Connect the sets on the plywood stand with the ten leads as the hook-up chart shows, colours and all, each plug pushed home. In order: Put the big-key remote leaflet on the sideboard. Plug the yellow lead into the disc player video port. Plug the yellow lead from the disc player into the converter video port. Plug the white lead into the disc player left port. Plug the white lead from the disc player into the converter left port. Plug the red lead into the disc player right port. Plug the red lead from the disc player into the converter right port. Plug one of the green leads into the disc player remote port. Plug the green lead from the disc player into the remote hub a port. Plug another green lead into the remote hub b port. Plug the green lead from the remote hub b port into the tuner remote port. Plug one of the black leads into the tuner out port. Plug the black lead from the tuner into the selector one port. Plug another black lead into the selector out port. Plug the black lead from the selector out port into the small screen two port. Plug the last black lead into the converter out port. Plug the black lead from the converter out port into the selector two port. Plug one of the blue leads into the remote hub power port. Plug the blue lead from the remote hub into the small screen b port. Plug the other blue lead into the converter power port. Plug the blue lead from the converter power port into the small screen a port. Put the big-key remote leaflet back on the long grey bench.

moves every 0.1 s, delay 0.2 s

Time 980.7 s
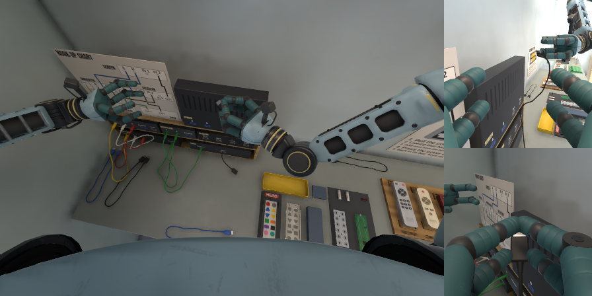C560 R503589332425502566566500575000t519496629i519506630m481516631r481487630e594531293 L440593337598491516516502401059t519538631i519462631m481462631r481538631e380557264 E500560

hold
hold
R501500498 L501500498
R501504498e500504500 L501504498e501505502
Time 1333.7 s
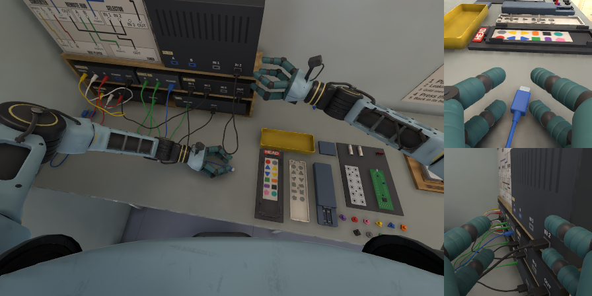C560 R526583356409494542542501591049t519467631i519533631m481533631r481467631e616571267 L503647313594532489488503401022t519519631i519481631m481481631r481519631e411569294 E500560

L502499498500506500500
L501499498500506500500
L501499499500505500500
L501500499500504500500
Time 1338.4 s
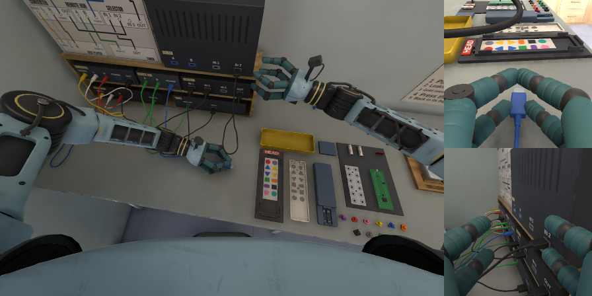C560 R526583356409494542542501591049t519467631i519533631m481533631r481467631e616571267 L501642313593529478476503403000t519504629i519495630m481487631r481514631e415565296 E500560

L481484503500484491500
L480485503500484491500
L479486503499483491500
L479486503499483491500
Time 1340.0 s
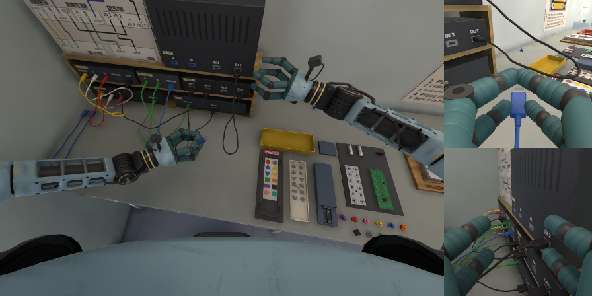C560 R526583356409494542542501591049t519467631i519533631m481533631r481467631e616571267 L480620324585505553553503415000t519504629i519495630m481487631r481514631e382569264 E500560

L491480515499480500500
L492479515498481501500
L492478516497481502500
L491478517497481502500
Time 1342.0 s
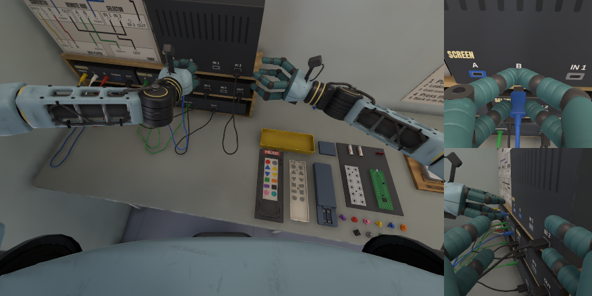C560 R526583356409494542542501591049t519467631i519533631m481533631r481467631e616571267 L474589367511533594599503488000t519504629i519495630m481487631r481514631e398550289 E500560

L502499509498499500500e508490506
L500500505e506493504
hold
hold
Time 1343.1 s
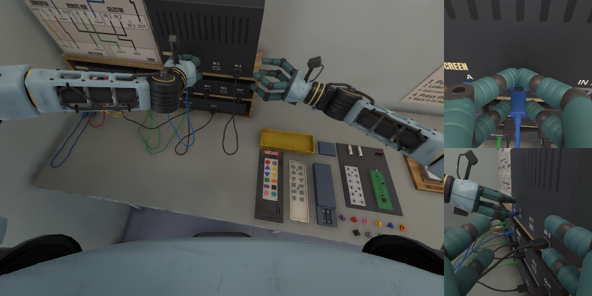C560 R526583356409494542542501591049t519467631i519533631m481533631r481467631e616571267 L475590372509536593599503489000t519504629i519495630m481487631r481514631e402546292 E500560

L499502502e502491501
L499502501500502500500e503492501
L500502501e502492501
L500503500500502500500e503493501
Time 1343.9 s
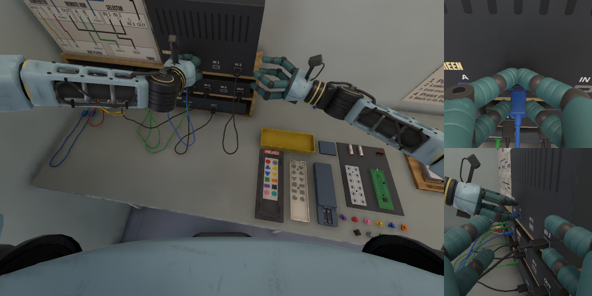C560 R526582356409494542542501591049t519467631i519533631m481533631r481467631e616571267 L475591373513535593599503485000t519504629i519495630m481487631r481514631e403541292 E500560

hold
hold
L498499499
L498499500
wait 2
L499500500
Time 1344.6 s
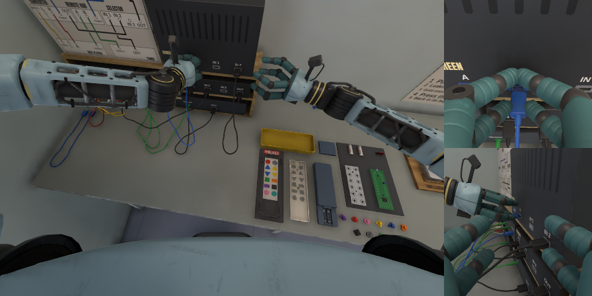C560 R526583356409494542542501591049t519467631i519533631m481533631r481467631e616571267 L475591373513536593599503485000t519504629i519495630m481487631r481514631e403541292 E500560

hold
hold
hold
hold
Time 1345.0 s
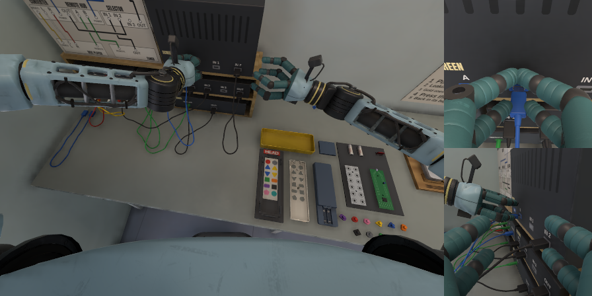C560 R526583356409494542542501591049t519467631i519533631m481533631r481467631e616571267 L475591373513536593599503485000t519504629i519495630m481487631r481514631e403541292 E500560

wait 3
L499499500
hold
hold
L499500500
hold
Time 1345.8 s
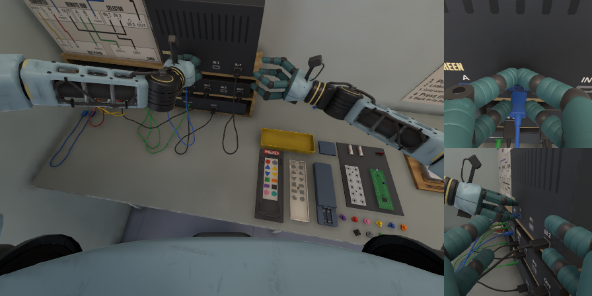C560 R526583356409494542542501591049t519467631i519533631m481533631r481467631e616571267 L475591373513536593599503485000t519504629i519495630m481487631r481514631e403541292 E500560

hold
hold
L500500500
hold
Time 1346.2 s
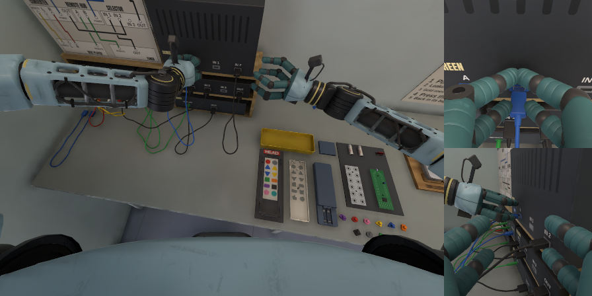C560 R526583356409494542542501591049t519467631i519533631m481533631r481467631e616571267 L475591373513536593599503485000t519504629i519495630m481487631r481514631e403541292 E500560

L500499500
hold
hold
hold
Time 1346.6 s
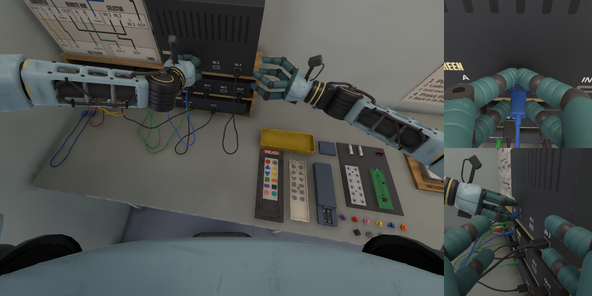C560 R526583356409494542542500591049t519467631i519533631m481533631r481467631e616571267 L475591373513536593599503485000t519504629i519495630m481487631r481514631e403541292 E500560

hold
L499499501
hold
L499499500
hold
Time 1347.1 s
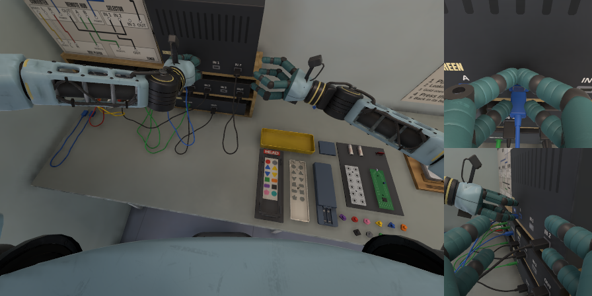C560 R526583356409494542542500591049t519467631i519533631m481533631r481467631e616571267 L475591373513536593599503485000t519504629i519495630m481487631r481514631e403541292 E500560

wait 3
L500500500501500500500
L500500501502500499500
hold
L500500501503500499500
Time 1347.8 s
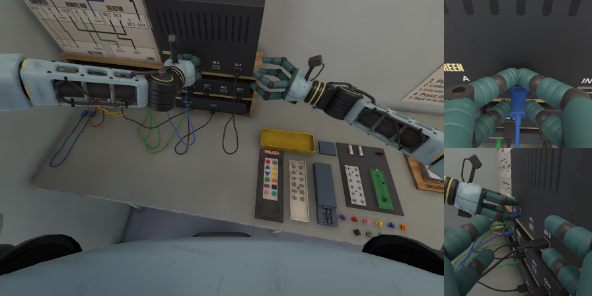C560 R526583356409494542542501591049t519467631i519533631m481533631r481467631e616571267 L475591373513536593599503485000t519504629i519495630m481487631r481514631e403541292 E500560

hold
L500500502503500500500
L500500502503500500500
hold
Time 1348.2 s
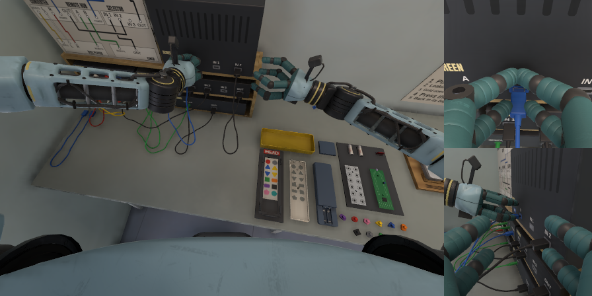C560 R526583356409494542542500591049t519467631i519533631m481533631r481467631e616571267 L475591374513533593599503485000t519504629i519495630m481487631r481514631e403542293 E500560

hold
L500499501
L500499501
L500499502
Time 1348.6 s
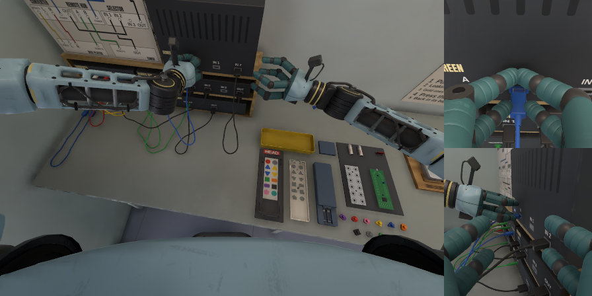C560 R526583357409494542542500591049t519467631i519533631m481533631r481467631e616571267 L475591374513532594599503485000t519504629i519495630m481487631r481514631e403542293 E500560

hold
hold
hold
L500500502502500500500
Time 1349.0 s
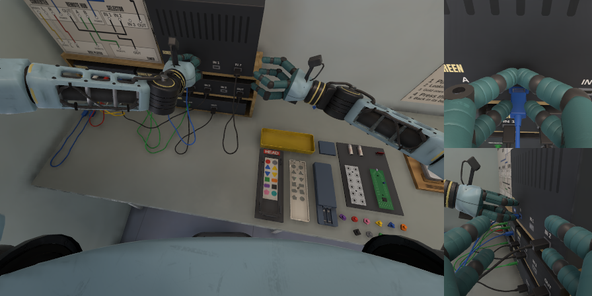C560 R526582357409494542542500591049t519467631i519533631m481533631r481467631e616571267 L475591374513531594599503485000t519504629i519495630m481487631r481514631e403542293 E500560

L500500502504500499500
L500500502505500499500
L499500502506500499500
L500500503507500499500
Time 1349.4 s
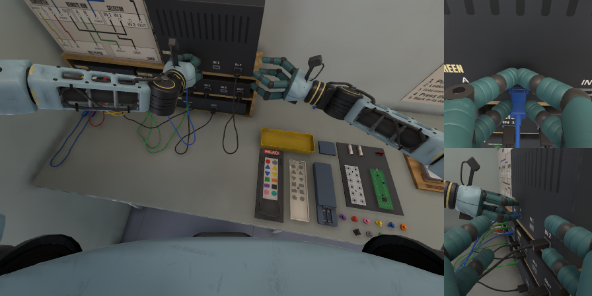C560 R526583357409494542542500591049t519467631i519533631m481533631r481467631e616571267 L475591374513530595599503485000t519504629i519495630m481487631r481514631e403543293 E500560

L500501503507500499500
L500500503507500499500
L500500502507500499500
L501500503507500499500
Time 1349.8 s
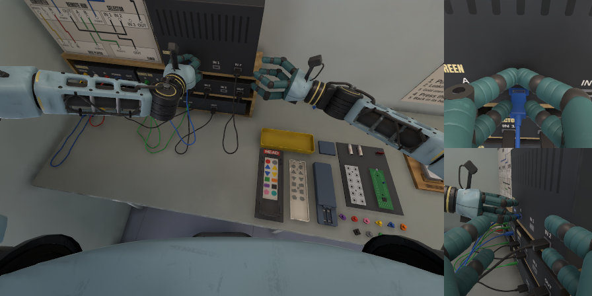C560 R526582357409494542542500591049t519467631i519533631m481533631r481467631e616571268 L475591374514523596599503485000t519504629i519495630m481487631r481514631e403546293 E500560

L501499503
Lm500536477
L500498504
hold
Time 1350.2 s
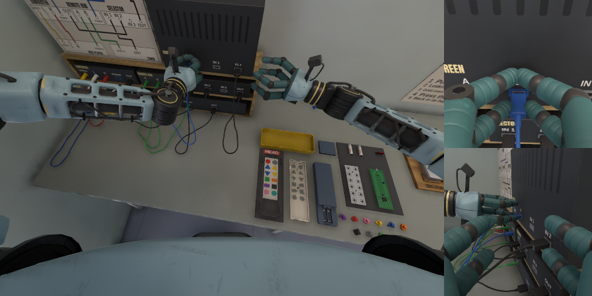C560 R526582357409494542542500591049t519467631i519533631m481533631r481467631e616571268 L475591374514518597599503485000t519504629i519495630m481487631r481514631e403547293 E500560

L500499503
hold
hold
hold
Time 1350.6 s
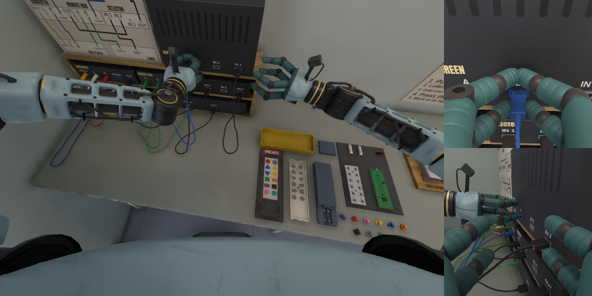C560 R526582357409494542542500591049t519467631i519533631m481533631r481467631e616571268 L475591374514518597599503485000t519504629i519495630m481487631r481514631e403547293 E500560

hold
hold
hold
Lt500480487i500532477m500537475r500463476
L500499504502500499500t500479486i500533475m500539473r500462474
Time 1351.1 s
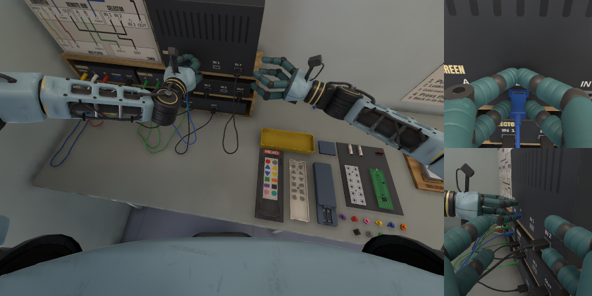C560 R526582357409494542542500591049t519467631i519533631m481533631r481467631e616571267 L475591374514518597599503485000t519504629i519495630m481487631r481514631e403547293 E500560

L500499505t500478486r500461474
L500499505503500499500i500533474
hold
L501500505504500500500
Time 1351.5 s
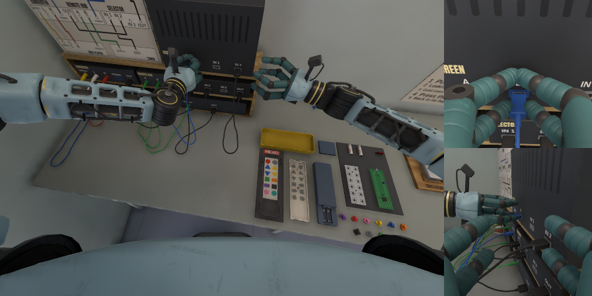C560 R526582357409494542542500591049t519467631i519533631m481533631r481467631e616571268 L475591375514517598599502485000t519504629i519495630m481487631r481513631e403548294 E500560

hold
L501499504504500500500
hold
L501499504503500499500
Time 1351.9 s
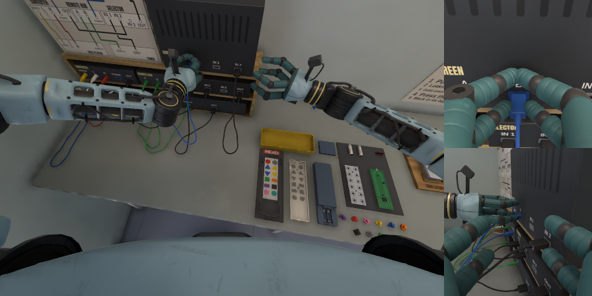C560 R526583357409494542542500591049t519467631i519533631m481533631r481467631e616571267 L475591375514515598599503485000t519504629i519495630m481487631r481513631e404548293 E500560

L501498505
hold
hold
L501499505
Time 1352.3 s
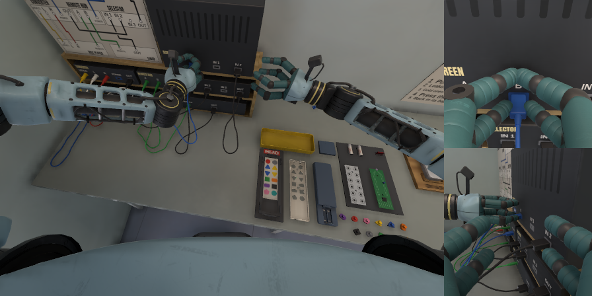C560 R526582357409494542542500591049t519467631i519533631m481533631r481467631e616571268 L476591375514513598599502485000t519504629i519495630m481487631r481513631e404549294 E500560

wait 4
L500500502501500500500
L500499503
L500499502
L500499500
L500499499
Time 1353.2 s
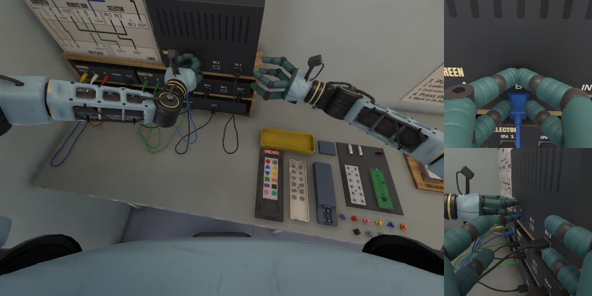C560 R526583357409494542542500591049t519467631i519533631m481533631r481467631e616571268 L475591375514513598599502485000t519504629i519495630m481487631r481513631e404549294 E500560

L500499498
hold
hold
hold
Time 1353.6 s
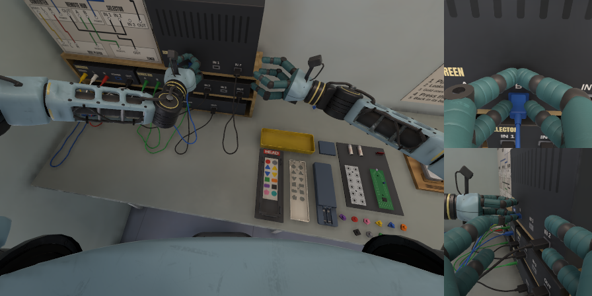C560 R526583357409494542542501591049t519467631i519533631m481533631r481467631e616571267 L475591375514513598599502485000t519504629i519495630m481487631r481513631e403549293 E500560

hold
hold
L500499497
L499499496
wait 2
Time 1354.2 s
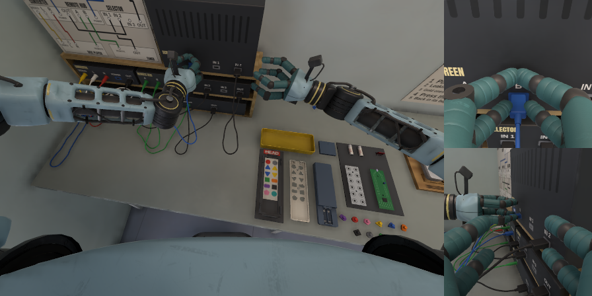C560 R526583356409494542542501591049t519467631i519533631m481533631r481467631e616571266 L475591374514512598599502485000t519504629i519495630m481487631r481514631e403549293 E500560

Lr500461473
hold
hold
L499499498
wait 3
Lt500480487i500531476m500537474r500463475
Lt500491494i500518488m500525486r500475487
Lt500508500i500497498m500504497r500496497
Lt500516502i500485502m500493500r500506500
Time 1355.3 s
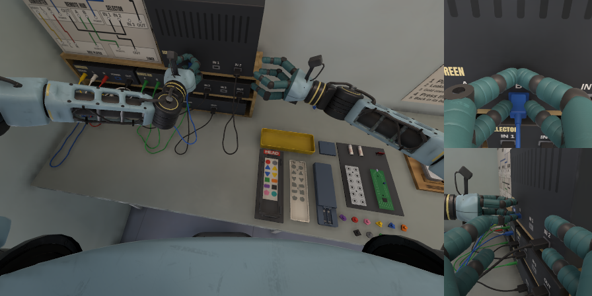C560 R526583356409494542542501591049t519467631i519533631m481533631r481467631e616571266 L475591374514512598599502485000t519505629i519495630m481487631r481514631e403549292 E500560

Li500485502m500492500r500507500
Lm500492500r500507500
Lm500496500r500503500
Lm500499500
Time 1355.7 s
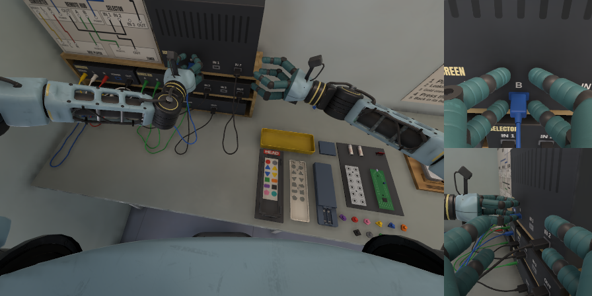C560 R526583356409494542542501591049t519467631i519533631m481533631r481467631e616571266 L475591374514512598599502485019t519519631i519483631m481481631r481519631e403549292 E500560

hold
Lr500499500
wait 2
R499498496 L499497489
R497497494 L497494478
R496494490500501500500 L490491467
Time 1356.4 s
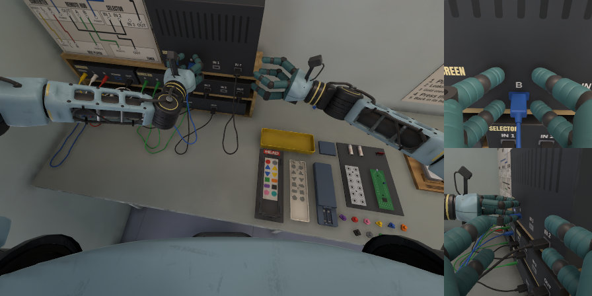C560 R526583356409494542542501591049t519467631i519533631m481533631r481467631e616571266 L475591374514512598599502485025t519520631i519480631m481479631r481521631e403549292 E500560

R494491486500502499500 L482489461500499500500
R493488484500504499500 L468488461
R491486482499505499500 L457488464
R490488483499505499500 L450491471500499500500
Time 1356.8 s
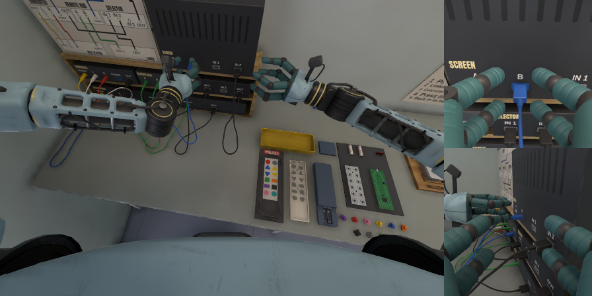C560 R525581353410495543543501590049t519467631i519533631m481533631r481467631e618570264 L472588364514512598599502486025t519520631i519480631m481479631r481520631e395548287 E500560

R489492484499505499500 L448496478500498500500
R487496485500505499500 L448503483499498500500
R484498486500505499500 L448510486498498500500
R480499488500504499500 L448516489497498500500
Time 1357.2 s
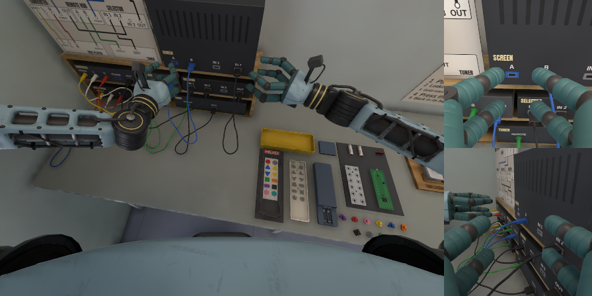C560 R522578349412496548548501588049t519467631i519533631m481533631r481467631e619569262 L459586356513512598599503486025t519520631i519480631m481479631r481520631e385547276 E500560

R476499488499504499500 L448522491497497500500m500501500
R474499490499504499500 L448528492
R472499491499504499500 L448532493498497501500
R470498493500504499500 L447533493497498501500
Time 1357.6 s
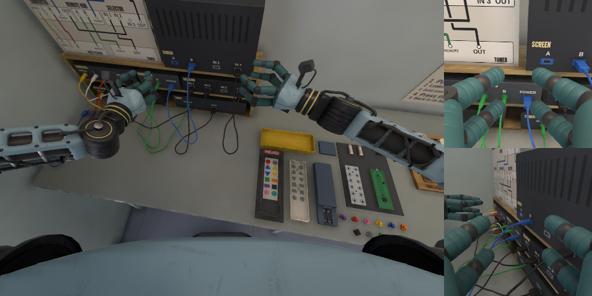C560 R516577345415497553553501585049t519467631i519533631m481533631r481467631e618574262 L440592352510515598599502489025t519520631i519480631m481479631r481520631e376550257 E500560

R469499495500504499500 L447534492497498501500
R468499497500504499500 L447534490497498500500
R468500499499505499500 L447533489497497500500
R468501501 L447531487495496500500
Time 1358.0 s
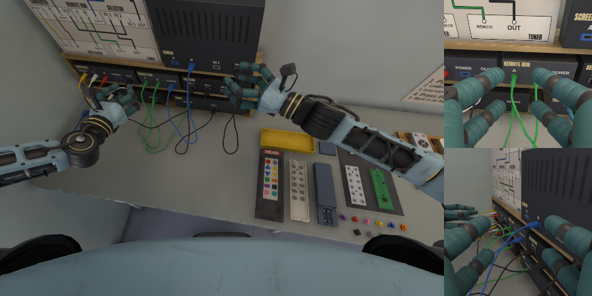C560 R507577344417498556556500583049t519467631i519533631m481533631r481467631e614579264 L425601350508518598600503491025t519520631i519480631m481480631r481520631e374552248 E500560

R467502502499504500500 L447528486494495501500
R465504503500503500500e468521518 L447525483492495501500
R461506503500503500500 L447524481491494500500t500499500i500501500m500502500r500499500
R458508505500503499500 L446523480491494500500m500501500
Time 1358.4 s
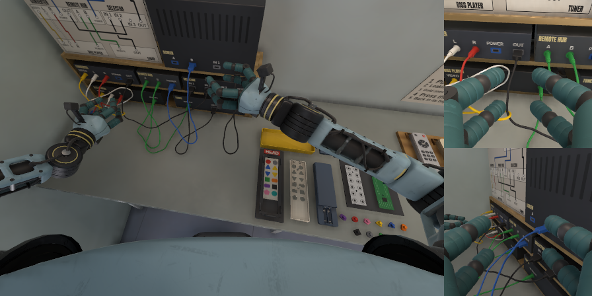C560 R497578344420500560560501580049t519467631i519533631m481533631r481467631e606586269 L408611347505522597600502494025t519520631i519480631m481480631r481520631e373553240 E500560

R454511506499503499500 L446522480491493500500
R452514508499503499500 L447522480490493500500
R450516509499503500500 L449520479490493500500
R450517510500503500500e445519508 L452519479490493500500
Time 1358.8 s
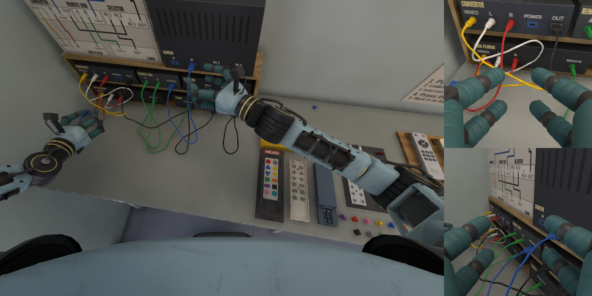C560 R484580346422500562562501578049t519467631i519533631m481533631r481467631e593594275 L391619341499531595600502500023t519520631i519480631m481481631r481520631e373552232 E500560

R451518511500504500500 L455519479490493500500
R453517511500503499500 L459519478490493500500
R455516513499503499500 L462518478490493499500
R457516517 L465518479490493499500
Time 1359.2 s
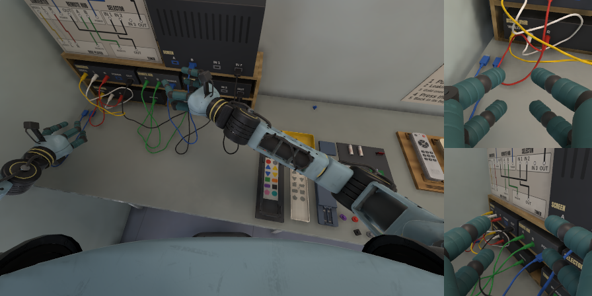C560 R468586350424501565565501576049t519467631i519533631m481533631r481467631e576601278 L375626335492541591600502508023t519519631i519480631m481481631r481520631e374552227 E500560

R458517522499502499500 L467517479490493499500
R458519530 L470518479490493499500
R459520535 L473517480490494498500
R464519533499501499500 L478516482491495498500
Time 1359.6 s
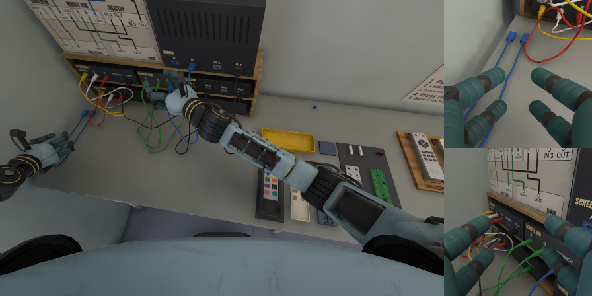C560 R452592357426502567567501574049t519467631i519533631m481533631r481467631e555602279 L362633327486552584599502516023t519519631i519481631m481481631r481520631e374551225 E500560

R471517526 L484512486493496499500
R483512515 L491507491495497500500
hold
R499503502 L499500497499499500500
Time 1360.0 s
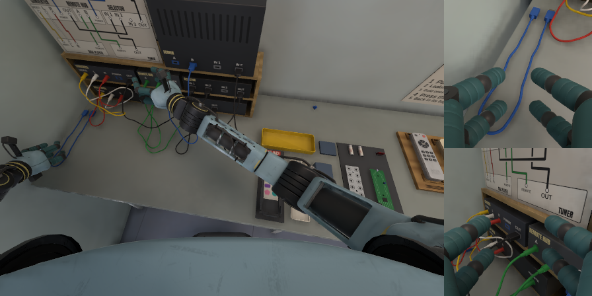C560 R440598367426503568568501574049t519467631i519533631m481533631r481467631e540597280 L355638322482560578598502521023t519519631i519481631m481481631r481520631e374550226 E500560

hold
hold
hold
hold
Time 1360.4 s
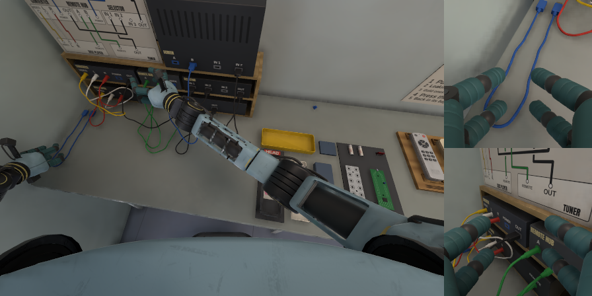C560 R439599368426503568568501574049t519467631i519533631m481533631r481467631e538597279 L354639321482561577598502522023t519519631i519481631m481481631r481520631e374550226 E500560

L501500501
L500502502
L500504502499500500500
L500505502
L500505502
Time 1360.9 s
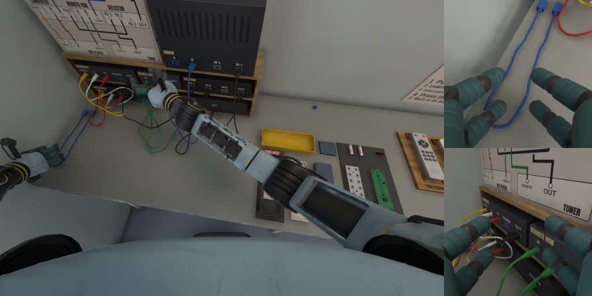C560 R439599368427503568568501573049t519467631i519533631m481533631r481467631e538597280 L354639321482561577598502522023t519519631i519481631m481481631r481520631e374550227 E500560

L501505503499500500500
L501505503
L500506503499500500500
L500506503499500500500
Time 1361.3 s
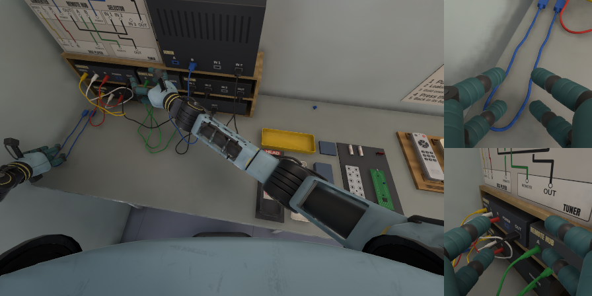C560 R439599368427503568568501573049t519467631i519533631m481533631r481467631e538597280 L354641322482562576598502522023t519519631i519481631m481481631r481520631e374551229 E500560

L500506502
L500506502499500500500
L500505502499500500500
L500505502
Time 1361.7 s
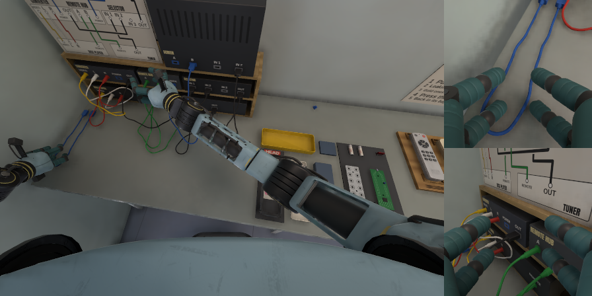C560 R439599368427503568568501573049t519467631i519533631m481533631r481467631e538597279 L354644323482563575598502522023t519519631i519481631m481481631r481520631e373552231 E500560

L500504502499500500500
hold
hold
hold
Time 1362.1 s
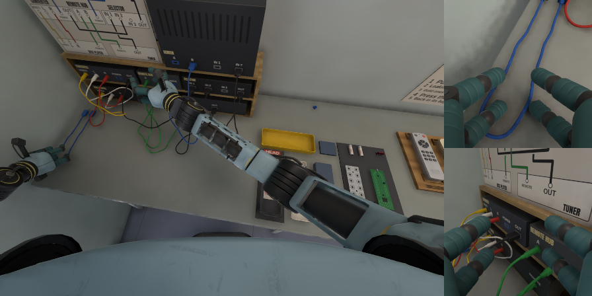C560 R439599368427503568568501573049t519467631i519533631m481533631r481467631e538597280 L353646324482564575598502521023t519519631i519481631m481481631r481520631e373552234 E500560

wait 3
L503498499
hold
L503497499
hold
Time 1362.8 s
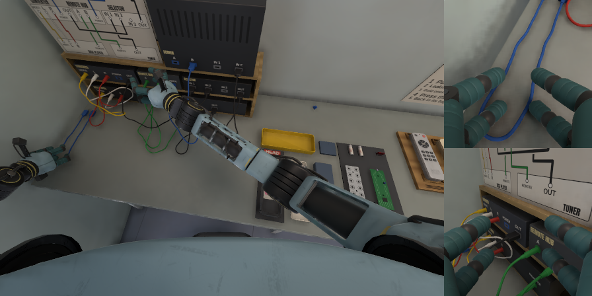C560 R439599368427503568568501573049t519467631i519533631m481533631r481467631e538597279 L353646324482564575598502521023t519519631i519481631m481481631r481520631e373552234 E500560

hold
hold
hold
L503498499
